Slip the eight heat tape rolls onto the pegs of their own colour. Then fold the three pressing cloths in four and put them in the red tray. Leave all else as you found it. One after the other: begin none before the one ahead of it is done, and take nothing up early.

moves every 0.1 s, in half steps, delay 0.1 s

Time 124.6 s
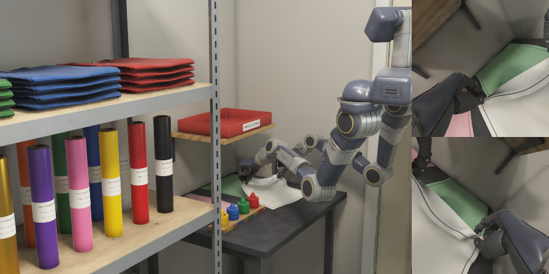C513 R575666793481597514422476558000t516542622i524557626m501554625r490543556l478542551e661643721 L538661755484597517567524429000t512448623i522439626m506435623r490457556l478458551e590635655

Ri496480491
hold
hold
Ri492482492
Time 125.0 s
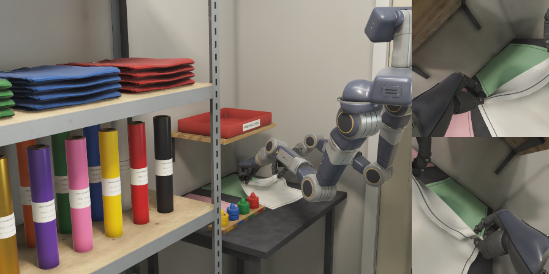C513 R575666793481597514422476558000t517542622i529555626m501554625r490543556l478542551e661643721 L538661755484597517567524429000t512448623i522439626m506435623r490457556l478458551e590635655

hold
Rt503528486i494481492
Ri499480491
hold
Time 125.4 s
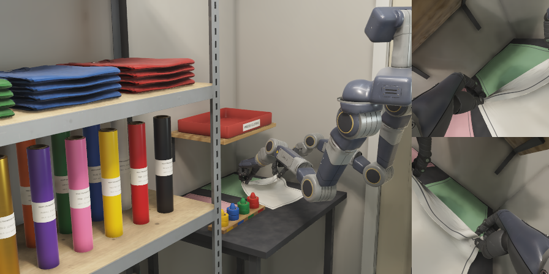C513 R575666793481597514422476558000t516542622i525556626m501554625r490543556l478542551e661643721 L538661755484597517567524429000t512448623i522439626m506435623r490457556l478458551e590635655

Rm504486492
hold
Rm503485491
Rt503528485
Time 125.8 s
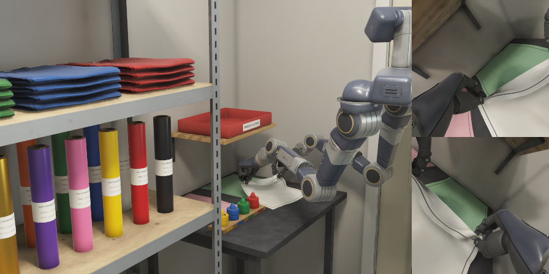C513 R575666793481597514422476558000t517542622i524557626m504554625r490543556l478542551e661643721 L538661755484597517567524429000t512448623i522439626m506435623r490457556l478458551e590635655

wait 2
R507498492500500498500 L505502492
R513496485498500496500 L511506487498500498500
R519494479498500496500 L517510481496500496500
R523494477496500494500 L523512479496500494500
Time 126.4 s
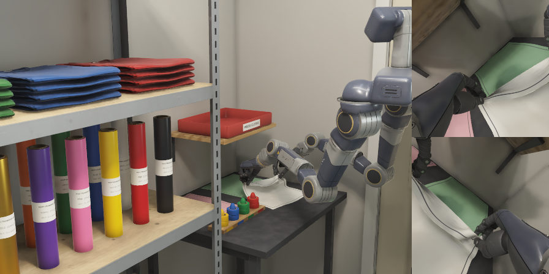C513 R577666790483598513422478558000t517542622i524557626m504554625r490543556l478542551e663644720 L540663753485598516567522429000t512448623i522439626m506435623r490457556l478458551e591636653

R525496476496500492500 L526514474496500494500
R523500477496500492500 L524512472494500494500
R522504475496500492500 L524508472494500494500
R522508475496500494500 L524508472494500494500
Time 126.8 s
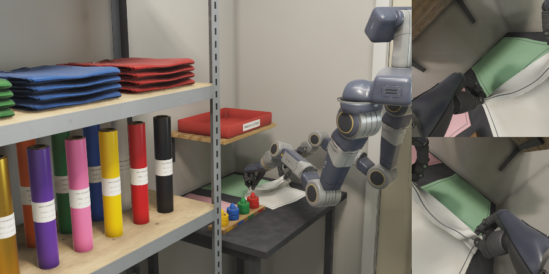C513 R582666785488599510421485559000t517542622i524556626m504554625r490543556l478542551e665645717 L546665747489599512568516428000t512448623i522439626m506435623r490457556l478458551e593638650

R520512475496500494500 L524510474494500494500
R519512479496500492500 L525510478494500492500
R519514479494500492500 L523516481494500492500
R519518481494500492500 L519522481494500494500
